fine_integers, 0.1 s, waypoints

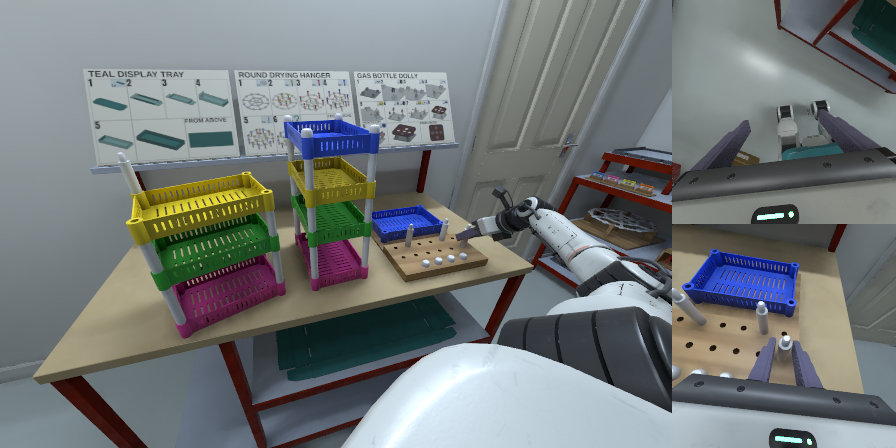R 238 -903 70, 58 -41 -71, -58 -82 0, 30. L 281 117 232, 0 0 -100, 0 -100 0, 128. Base. Head -51 30. Camera 127 -70 530, 55 -67 -50, -77 -63 0
23758,-90342,7029,25827,-8190,10666,3036,28124,11728,23192,31408,7,1,12800,0,0,0,-8840,5229

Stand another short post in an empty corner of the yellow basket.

23766,-90296,7016,25887,-8086,10725,194,28128,11721,23188,31409,6,-4,12800,20,4,4,-8771,5249
